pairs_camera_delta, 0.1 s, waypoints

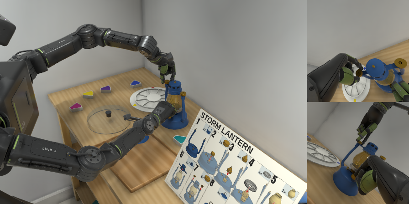R 64 54 1431, 39 29 87, 37 -92 14, 0, tips 21 44 81, 17 49 125, 6 44 74, -10 40 66, -22 38 60. L 61 -95 1451, 2 85 53, -67 40 -62, 2, tips 2 -35 124, 28 -58 125, 7 -44 70, -10 -42 61, -22 -41 55. Base. Camera 870, -2 -85 -53

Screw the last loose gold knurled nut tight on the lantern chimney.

R: position x=+2 y=+15 z=+6 rotation rx=-1.4 ry=+0.4 rz=+0.7 thumb thumb_x=+0 thumb_y=+0 thumb_z=+0 index index_x=+3 index_y=-15 index_z=-7 middle middle_x=+0 middle_y=+0 middle_z=+0 ring ring_x=+0 ring_y=-1 ring_z=+0 little little_x=+0 little_y=+1 little_z=+0 | L: position x=+1 y=+1 z=+2 rotation rx=+0.2 ry=+0.0 rz=+0.3 grip=+2 thumb thumb_x=-3 thumb_y=+1 thumb_z=+0 index index_x=+4 index_y=-2 index_z=+0 middle middle_x=+0 middle_y=+0 middle_z=+0 ring ring_x=+0 ring_y=+0 ring_z=-1 little little_x=+1 little_y=+0 little_z=-1 | base forward=+0 left=+0 turn_left=+0.0
